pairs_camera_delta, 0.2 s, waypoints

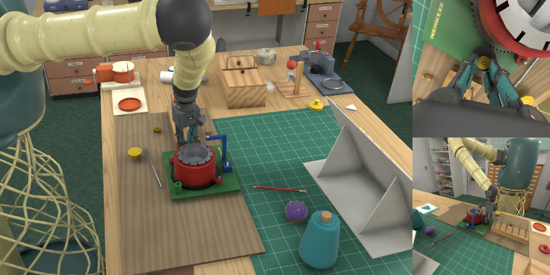R -66 20 1431, 0 82 58, -88 27 -39, 24. Base. Camera 919, 0 -81 -58

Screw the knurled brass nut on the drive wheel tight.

position x=+3 y=-1 z=+2 rotation rx=+0.0 ry=+10.5 rz=+7.6 grip=-4 | base forward=+0 left=+0 turn_left=+0.0
